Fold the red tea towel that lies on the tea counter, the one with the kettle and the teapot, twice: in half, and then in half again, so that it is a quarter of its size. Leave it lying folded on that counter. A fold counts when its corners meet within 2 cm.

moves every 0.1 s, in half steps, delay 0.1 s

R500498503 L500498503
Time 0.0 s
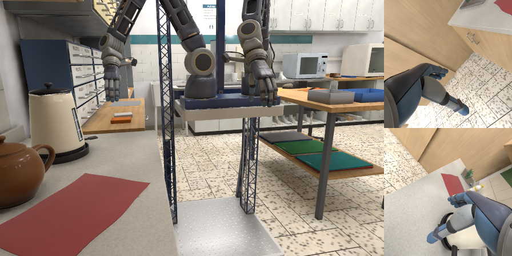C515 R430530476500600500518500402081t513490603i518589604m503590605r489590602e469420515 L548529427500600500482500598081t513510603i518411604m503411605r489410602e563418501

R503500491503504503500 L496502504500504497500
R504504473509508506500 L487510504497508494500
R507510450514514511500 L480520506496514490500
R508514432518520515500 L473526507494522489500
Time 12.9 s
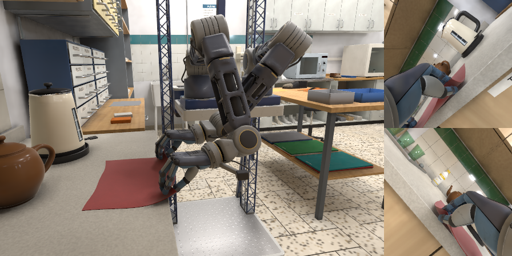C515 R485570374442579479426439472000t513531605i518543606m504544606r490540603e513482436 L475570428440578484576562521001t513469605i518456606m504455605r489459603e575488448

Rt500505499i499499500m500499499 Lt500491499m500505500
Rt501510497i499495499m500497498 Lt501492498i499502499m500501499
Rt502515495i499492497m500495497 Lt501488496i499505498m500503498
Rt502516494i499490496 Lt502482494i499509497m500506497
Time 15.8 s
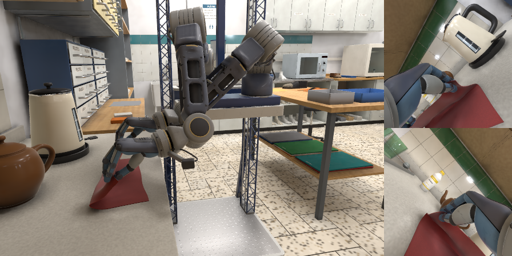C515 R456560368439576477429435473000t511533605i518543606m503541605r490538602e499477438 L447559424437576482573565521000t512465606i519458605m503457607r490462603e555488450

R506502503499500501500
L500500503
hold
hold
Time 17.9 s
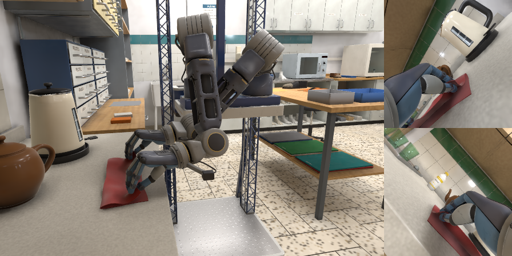C515 R466569373439574472433433469000t511534605i518542605m503541605r490538602e503481437 L451569427437574477569567526000t512465606i519458605m503457607r490462603e555493449

hold
hold
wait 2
R500496506 L503498506
R500496508i499492497 L504498510
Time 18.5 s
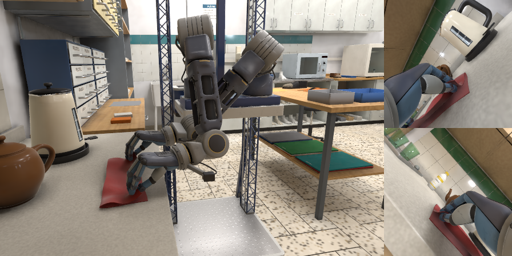C515 R466569373440574472432433469000t511534605i518542605m503541605r490538602e503482436 L451569427437574477569567526000t512465606i519458605m503457607r490462603e555494449

Rt502510497i499495498m501499499r500502501 L506496508t501488496i498506498m500504497r500498500
R501496504t502502499i500501500m501504500r500507501 L504494504t500496498i498501499m500501498r500495500
R503494503t501495500i500511501m501509500r500509500 L503494503t500506499i499492500m500492499r500490500
R506494503t502497500i500506500m500506500r500509500 L504496504t500503499i499496500m500497499r500493500
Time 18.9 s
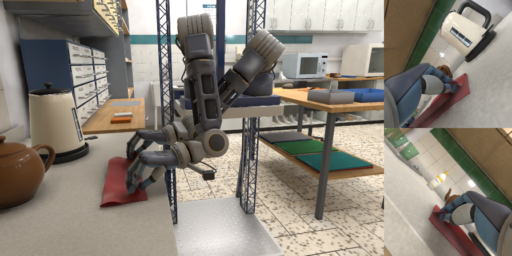C515 R466569374439574472433433469000t511533605i518543606m503543606r490540602e503481437 L452569428437574477569567526000t512465606i518457606m503456606r490460602e556493449

R506494503t502490500i500511499m500510500r500511500 L506496503t502510498i499485500m500489499r500488500
R509494503t501495500i500504499m500504500r500506500 L509494503t501505499i500494499m500497500r500495500
R523492506t500491500i500508500m500508500r500509500 L523492506t500510500i500490499m500491500r500492500
R537486508 L545490508r500493500
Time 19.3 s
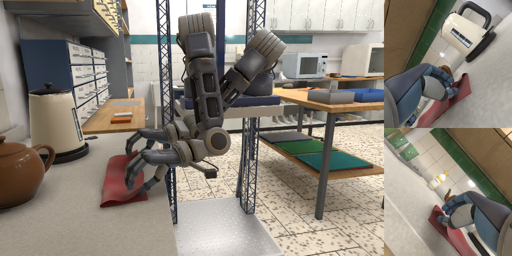C515 R468568374439574472432433469014t513526605i518553605m503553606r490553602e504480437 L454568429437574477569567526013t513473604i517447605m503448605r490448602e557492449

R537466511506500491500 L571486514500498497500i500496500
R524450515511502483500t500496500i500503500m500504500r500504500 L586482518501494496500t500502500
R506448514515504479500t500485500i500514500m500514500r500515500 L593482519506488491500
R487460513520502474500t500474500i500526500m500525500r500526500 L596482519508482486500
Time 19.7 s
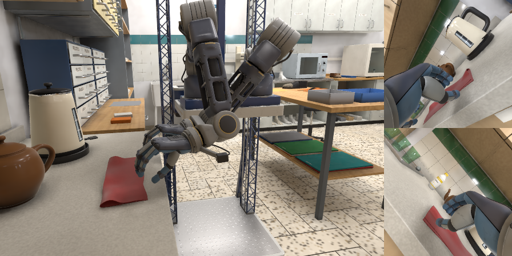C515 R475561377445580477427441466026t513520605i518559606m503559606r489559602e505472439 L470565432439576476570565529024t512479604i518442605m503442605r489442602e566485448

R482470513520500472500t500471498i500528498m500526500r500528500 L596480519508480483500
R479476516518496473500t500480498i500519498m500520499 L596482519510478482500
R480482517518492476500r500509499 L596484519510476482500
R480486520518490476500e451464533 L596482516510476482500
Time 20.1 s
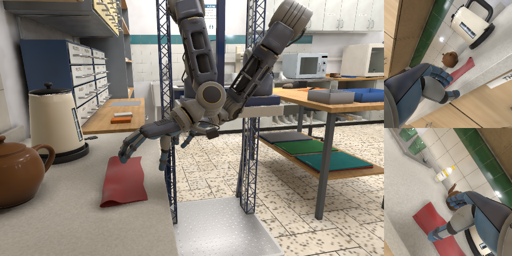C515 R471555380463592489418462457081t512491604i518588604m503587606r489588603e497459445 L491562436454584473572554545024t512479604i518442605m503442605r489442602e575470452

R479490521515486476500 L598484512510476484500
R477494523513482476500 L598484507510476487500
R480496523511478477500 L599486499511474489500e544454529
R480500523508476480500 L599488494510472490500e545460528
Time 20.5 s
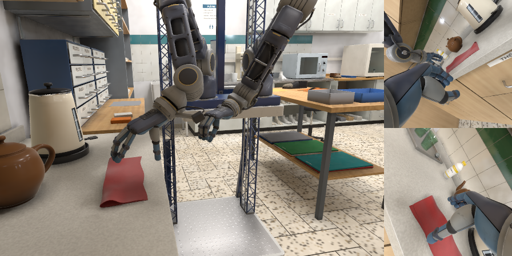C515 R467554384480598497419482444081t512489603i518589604m503589605r489590602e487451452 L513559438468591473567542561024t512479604i518442605m503442605r489442602e583457459

R482504521507474482500 L599488491511470491500
R483504523507474482500 L599490491511470491500
R482504524506472483500 L599490491510470493500
R479504527503472486500 L599490491510472493500
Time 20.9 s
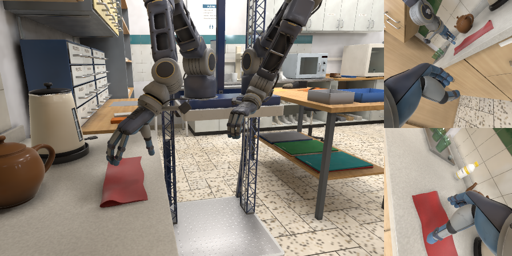C515 R464555388494600500430496429081t512489603i518589604m503589605r489590602e478447459 L536557436480595475554532578024t512479604i518442605m503442605r489442602e592448466

R476506530501470487500 L598488490511472491500
R476508533500470489500 L598488490511470491500
R475510537499472496500 L593488491510472493500
R475510540496474501500 L588490491508474494500
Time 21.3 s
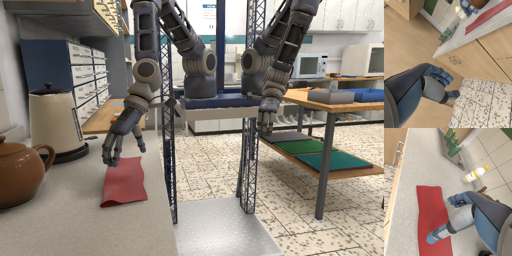C515 R459557395502600501448502415081t512489603i518589604m503589605r489590602e469445466 L557555434490597479536523590024t512479604i518442605m503442605r489442602e598440474

R480508534496480504500 L569492493507480496500
R485504524496486504500 L548494497504486496500
L524496498
R497500506 L507498501501498499500
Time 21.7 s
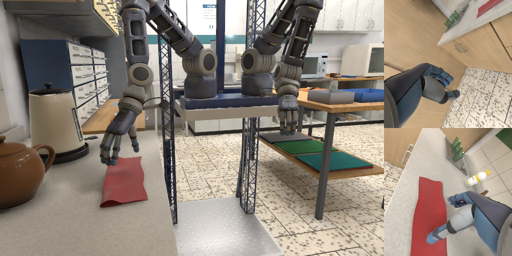C515 R455559401499600498460498408081t512489603i518589604m503589605r489590602e458446473 L571554433496598483525518595024t512479604i518442605m503442605r489442602e602436480

hold
hold
R500502503
R499524501
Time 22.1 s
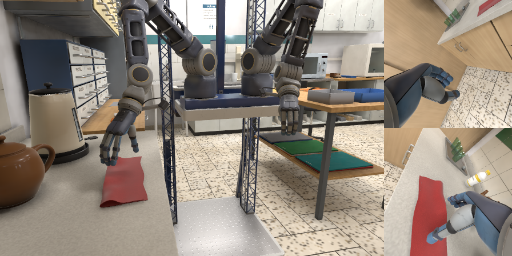C515 R455559401499600498460498408081t512489603i518589604m503589605r489590602e457447473 L571554433496599483524517596024t512479604i518442605m503442605r489442602e601435480

R497546500
R496554501
R496548501
R499530501
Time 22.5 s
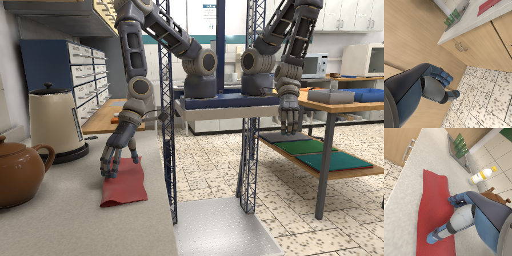C515 R454568401499600498460498408081t512489603i518589604m503589605r489590602e453454471 L571554433496599483524517595024t512479604i518442605m503442605r489442602e601435480

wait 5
R500500503
R500502503
hold
R501502501
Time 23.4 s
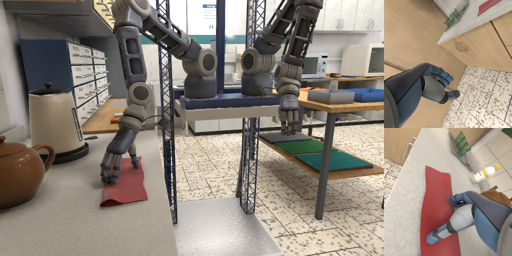C515 R454572401500600498460498408081t513489603i518589604m503589605r489590602e451457470 L571554433496599483524517595024t512479604i518442605m503442605r489442602e601435480

hold
Rt501501500
hold
hold
R501502501499504501500
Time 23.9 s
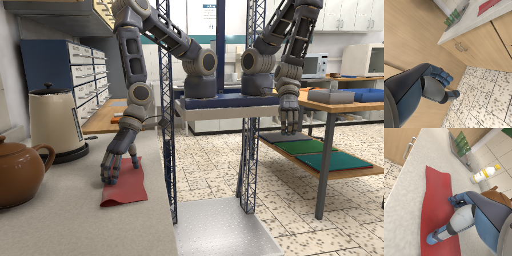C515 R454572401499600499460498408081t512489603i518589604m503589605r489590602e451458470 L571554433496599483524517595024t512479604i518442605m503442605r489442602e601435480

R501502496499510501500
R501502490500518500500t501502501
R503502486500526500500m500501500
R504502482500530500500t502503501
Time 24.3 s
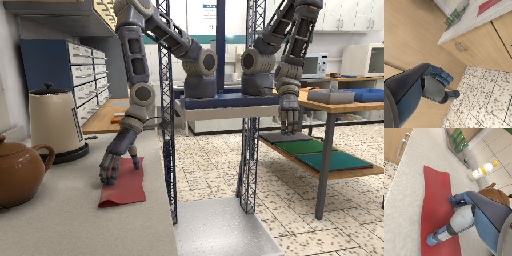C515 R454572399499600499451498413081t512488602i518589604m503589605r489590602e454457467 L571554433496599483524517595024t512479604i518442605m503442605r489442602e601435480

R504502482500530500500
R504502482500532500500t503504501
R504504482499532501500
R504504482499532501500t503504501
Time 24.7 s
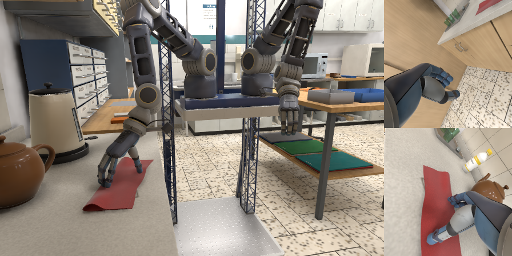C515 R455572395499600499433498426081t512489603i518589604m503590605r489590602e461458461 L571554433496599483524517595024t512479604i518442605m503442605r489442602e601435480

R504502482500532500500
R504504482500534500500t503505501
R504504482499534501500t503504501m500500501
R503504483499532501500
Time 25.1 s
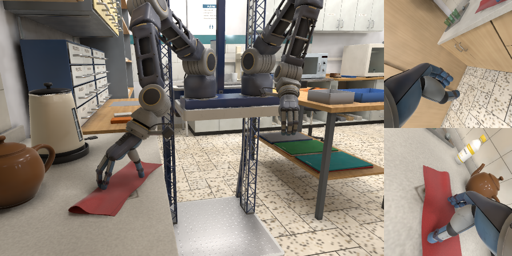C515 R455572390499600499417498444081t512491603i518589604m503590605r489590602e467460456 L571554433496599483524517595024t512479604i518442605m503442605r489442602e601435480

R504504482499532501500t504502500
R504504482499532501500m500499500
R504504482499532501500
R504504484500532500500
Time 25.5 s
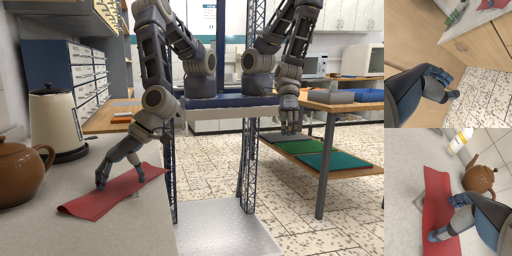C515 R456572387498600499407498462081t513493603i518589604m503590606r489590602e471463451 L571554433496599483524517595024t512479604i518442605m503442605r489442602e601435480

R506504483500532500500m500499500
R504504482499532501500
R504504482499532501500
R504504482499532501500
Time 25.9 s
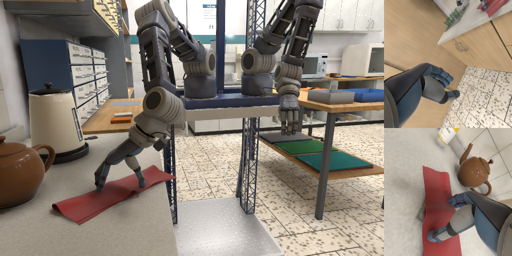C515 R457572382498600500401498488081t513493603i518589604m503590605r489590602e474469447 L571554433496599483524517595024t512479604i518442605m503442605r489442602e601435480

R506504480500532500500
R507504482500532500500
R506504483500532503500
R504504484499528501500
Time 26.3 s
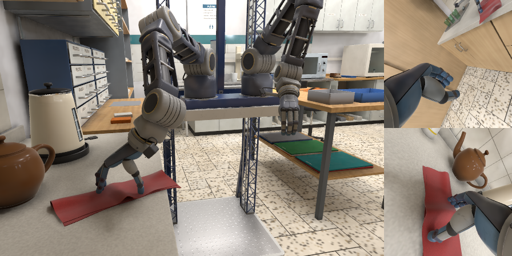C515 R457572378498600500400498508081t513493603i518589604m503590605r489590602e477477443 L571554433496599483524517595024t512479604i518442605m503442605r489442602e601435480

R503504489500522500500
R501504493501514501500
R503504497
R501504501499502501500
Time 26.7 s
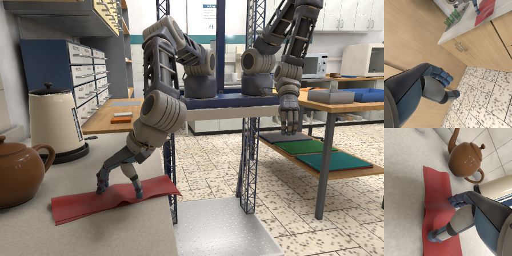C515 R458572375498600501403498525081t513493603i518589604m503590605r489590602e480483441 L571554433496599483524517595024t512479604i518442605m503442605r489442602e601435480

hold
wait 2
Rt502501500
R503492503t500513503i500492501m500491500r500492500
R509474506t499518502i500488501m500488500r500488500
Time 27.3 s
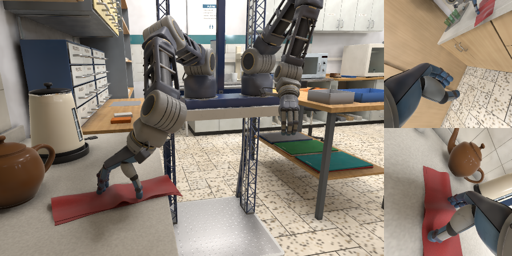C515 R458572375498600500403498525081t513493603i518589604m503590605r489590602e480483441 L571554433496599483524517595024t512479604i518442605m503442605r489442602e601435480

R517454508500500503500i500487501m500489500r500488500
R528438514500494508500t499508500i500489500m500488500r500488500
R541440518500486514500t500496500i500501500m500499500r500494500
R547466521499478518500t500500499i500499500m500499500r500495500
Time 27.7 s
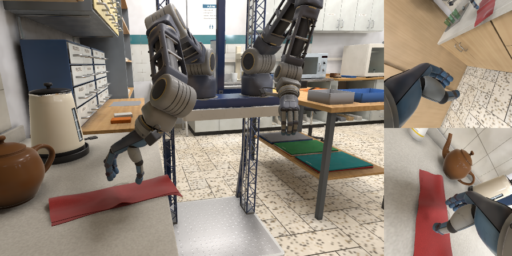C515 R462562377494600500403494522052t513510605i518573606m503575605r489575602e482475442 L571554433496599483524517595024t512479604i518442605m503442605r489442602e601435481

R547492521497474523500t500500499i500497500m500495500r500496500
R545500520497474525500i500497500m500495500
R545502520499474524500t500502500i500497500m500495500
R545502520499474524500i500497500m500497500
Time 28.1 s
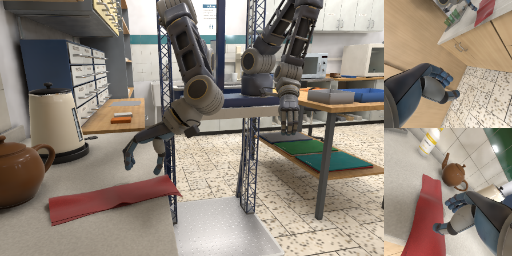C515 R471559381479598496402480506050t513509604i518572606m503572606r489570602e490466443 L571554433496599483524517595024t512479604i518442605m503442605r489442602e601435481

R544502518497474525500
R545502520497474525500t500502500i500500499m500499500
R544504521497476525500t499500500i500499500
R544504521499476524500t500499500i500499500
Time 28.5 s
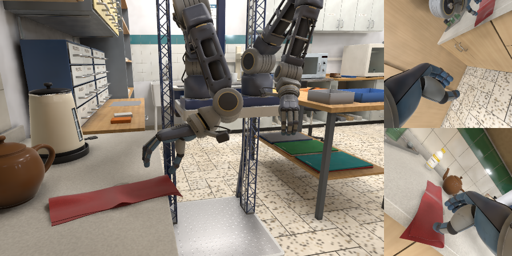C515 R481560385461591487410459485046t513511604i518570605m503569606r489570602e501464443 L571554433496599483524517595024t512479604i518442605m503442605r489442602e601435481

R544504521499474524500t500499500
R543502520499474524500
R538502518497478523500
R530502515497484517500
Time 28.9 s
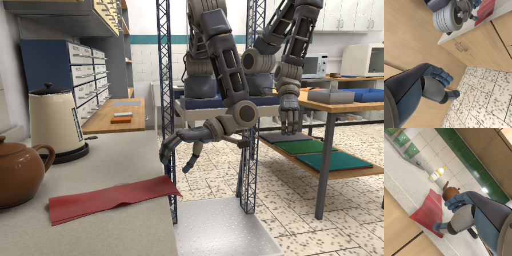C515 R490561389449583477423444470046t513510604i518569606m503569606r489570602e511465442 L571554433496599483524517595024t512479604i518442605m503442605r489442602e601435481

R520502511500488511500
R509500506
hold
hold
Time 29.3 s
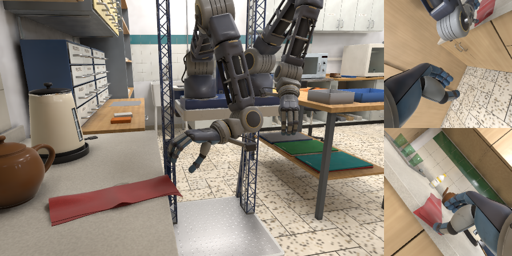C515 R494561390445579473429439465046t513510604i518569606m503569606r489570602e517467441 L571554433496599483524517595024t512479604i518442605m503442605r489442602e601435480

hold
R496516499
R490534496e491536486
R486548494499500501500
R480552492
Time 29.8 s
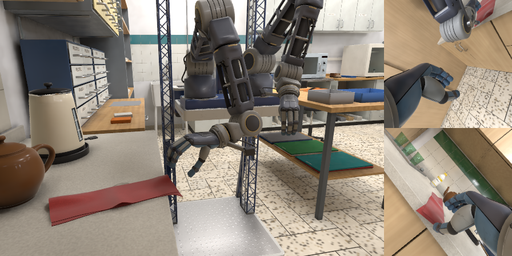C515 R493565390445579473429439465046t513510604i518569606m503569606r489570602e516470440 L571554433496599483524517595024t512479604i518442605m503442605r489442602e601435480

R469544486
R456528482
R460514483
R469504489m500499500r500497500
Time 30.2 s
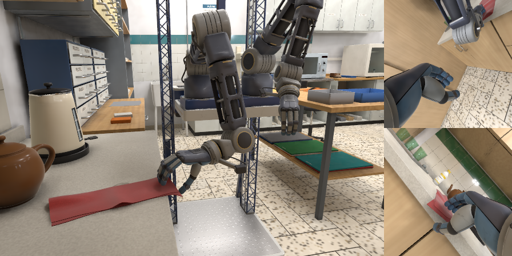C515 R486575386444579473430438465046t513510604i518569606m503569606r489570602e514479437 L571554433496599483524517595024t512479604i518442605m503442605r489442602e601435481

R484498496t500505500i500497500m500498500
R497494500i500495500m500495500r500496500
R503490503t500505500m500495500r500496500
R504492504i500498500m500498500r500494500
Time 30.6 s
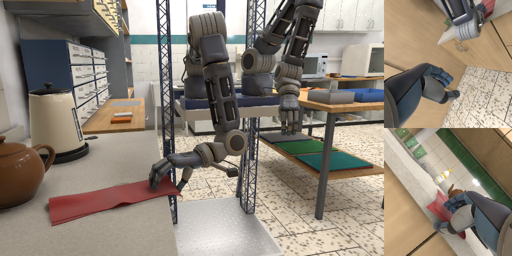C515 R482575384444579473430438465041t513513604i518566606m503567606r490567602e511480437 L571554433496599483524517595024t512479604i518442605m503442605r489442602e601435481

R507492504t500507499i500496499m500497499r500494500
R506492503t500504500i500494500m500494500r500495500
R504490504t500504500m500495500r500496500
R504490504t500503500i500496500m500495500r500495500
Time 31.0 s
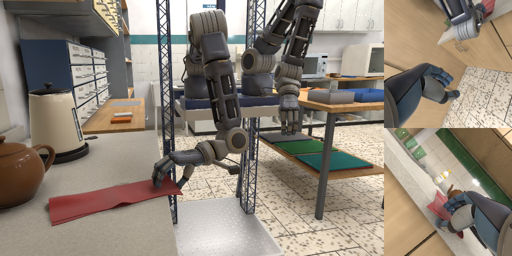C515 R483574385444579473430438465033t513517604i518563605m503564605r490561602e512479437 L571554433496599483524517595024t512479604i518442605m503442605r489442602e601435480

R504492504t500503500i500495500m500495500
R504494504t500503500i500494500m500495500r500495500
R504492504t500503500m500495500r500496500
R503492503t500509500i500494500m500495500r500495500
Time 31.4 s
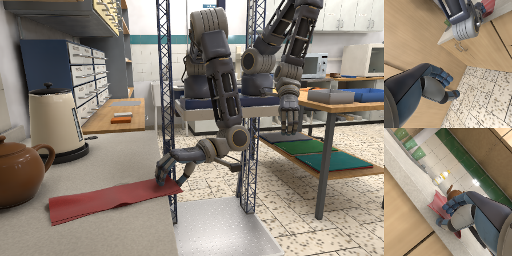C515 R484572385444579473430438465022t513521604i518555605m503556605r490555602e512477438 L571554433496599483524517595024t512479604i518442605m503442605r489442602e601435480

R499492501t500504500i500495500m500495500r500495500
R494492500t500504500i500494500m500495500r500495500
R493492499t500504500i500494500m500495500r500494500
R493492499i500494500m500495500r500494500
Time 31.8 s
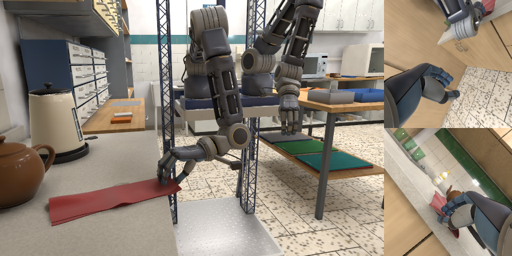C515 R484571385444579473430438465011t513527604i518550606m503551605r490550602e512476438 L571554433496599483524517595024t512479604i518442605m503442605r489442602e601435480

Rt500504500i500494499m500495500r500494500
R499496501t500504500i500493499m500494500r500494500
Rt500505500i500494498m500494499r500494500
Rt500506500m500494500
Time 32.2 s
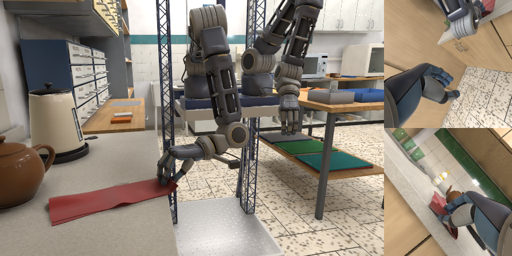C515 R483570385444579473430438465002t513530605i518543606m503545606r489542603e512475438 L571554433496599483524517595024t512479604i518442605m503442605r489442602e601435481

Rt500505498i499497499m500497498
Rt501512496i499494498m500495498
Rt501518493i498490496m501494496
Rt502519493i499489496m501494497
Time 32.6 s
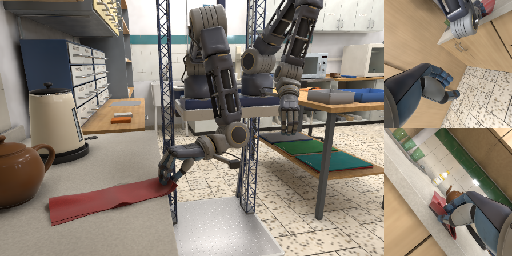C515 R483570385444579473430438465001t513529606i518543606m503542606r489539603e512475438 L571554433496599483524517595024t512479604i518442605m503442605r489442602e601435480

hold
hold
hold
R490482499501500493500
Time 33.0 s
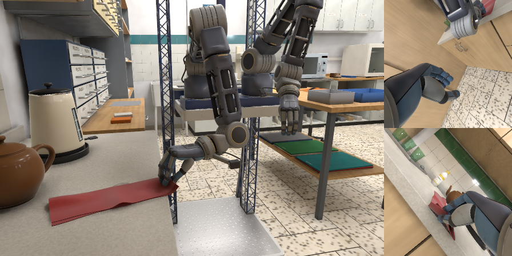C515 R483570385444579473430438465000t513529605i519541605m504542606r489538603e512475438 L571554433496599483524517595024t512479604i518442605m503442605r489442602e601435480

R479464493506498486500
R467446487510498479500
R462438485513498473500e439424536
R455434480515498470500e432426543
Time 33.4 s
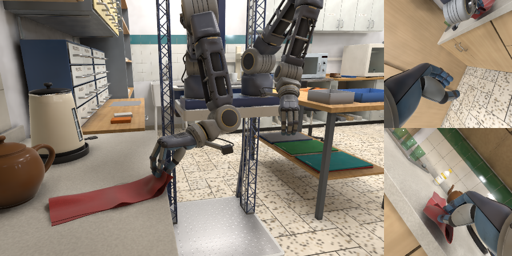C515 R478562383454586477423449461000t513529605i520541605m504542606r489538603e506466441 L571554433496599483524517595024t512479604i518442605m503442605r489442602e601435480

R449438480515498470500 L499498501
R446446478514498469500
R442452476514498469500
R440454475515498470500
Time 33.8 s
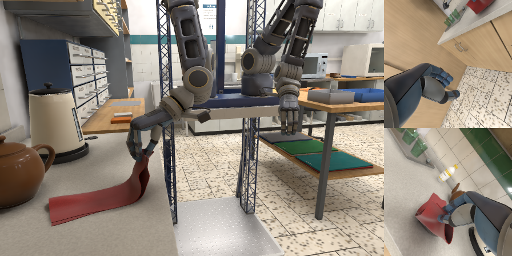C515 R470551379473595486416469456000t513530605i520541605m504542606r489538603e492452450 L571554433496599483524517595024t512479604i518442605m503442605r489442602e601435481

R440456475515498470500
R438466472515496470500
R435482472515496470500
R432518472513498473500
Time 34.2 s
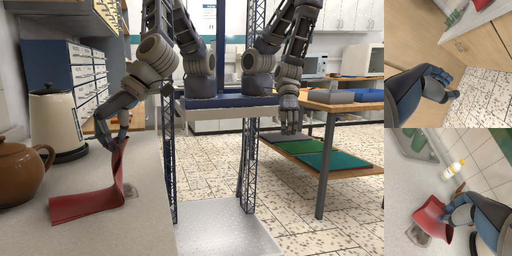C515 R457543372495600497412494453000t513530605i520541605m504542606r489538603e479451455 L571554433496599483524517595024t512479604i518442605m503442605r489442602e601435481

R432550472513498476500
R435568472511498480500
R438572475508498483500
R443572478506498489500
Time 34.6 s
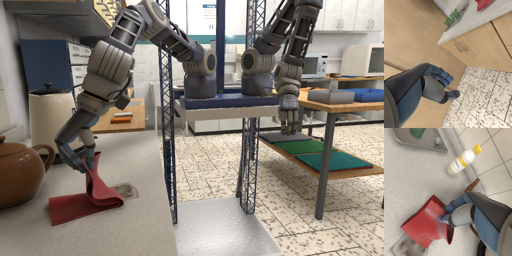C515 R442554365515599508414517452000t513530605i520541605m504542606r489538603e466469452 L571554433496599483524517595024t512479604i518442605m503442605r489442602e601435481

R449568480
R465552485
R477534492
R489516497
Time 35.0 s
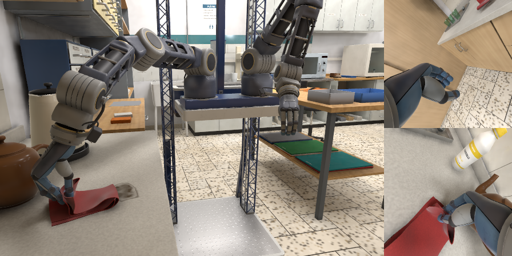C515 R432567361518598510415521452000t513530605i520541605m504542606r489538603e464491447 L571554433496599483524517595024t512479604i518442605m503442605r489442602e601435481

hold
hold
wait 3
R503498500
hold
